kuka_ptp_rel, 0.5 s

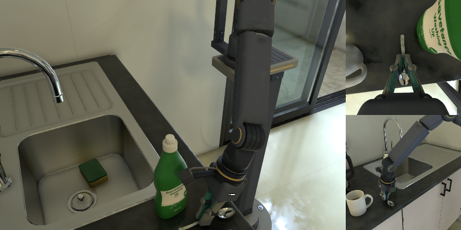R joints -52 58 2 78 -32 39 85, 492 404 871, 34 -4 -94, -12 -99 0, 6. Camera 742 760 1473, -35 -72 -59, -90 44 -1

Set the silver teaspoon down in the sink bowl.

PTP_REL {A1 0.22, A2 -0.95, A3 0.36, A4 -0.26, A5 0.38, A6 1.13, A7 -0.73}
GRIP(0.0)
